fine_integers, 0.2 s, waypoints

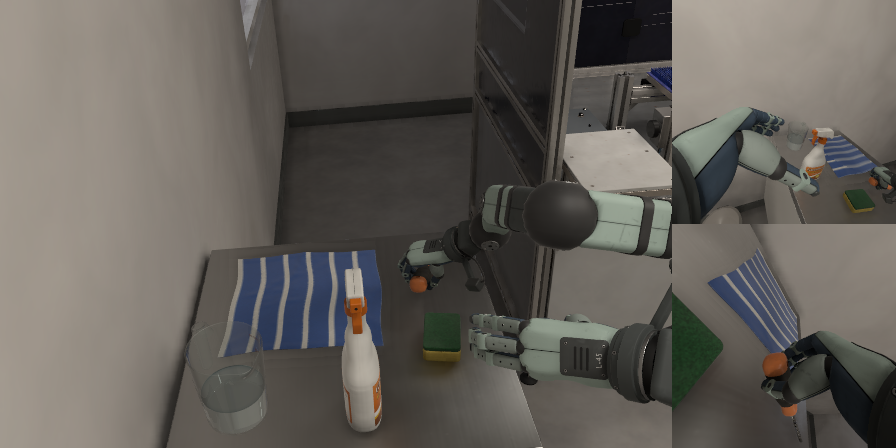R 496 -461 50, 11 -28 -95, 93 -30 20, 23, tips 14 18 104, 17 50 104, 3 56 105, -11 55 102. L 451 39 377, 11 -86 -49, -99 -6 -11, 81, tips 13 10 103, 18 -89 104, 3 -89 105, -11 -90 102. Camera 622 546 838, 2 -84 -54, -100 3 -8
49556,-46076,5025,23100,16496,-1027,2288,1447,1766,10423,1749,5008,10434,332,5620,10549,-1051,5454,10212,45071,3867,37678,16143,-16159,10564,8060,1260,1026,10333,1776,-8897,10428,335,-8946,10527,-1057,-9014,10208

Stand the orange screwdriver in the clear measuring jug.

49525,-46063,7300,23133,16522,-876,840,1470,5294,8989,1652,3250,9685,388,4241,10014,-1004,4928,10061,45049,3915,37672,16141,-16163,10576,8060,1260,1026,10332,1776,-8897,10428,335,-8946,10526,-1057,-9014,10208
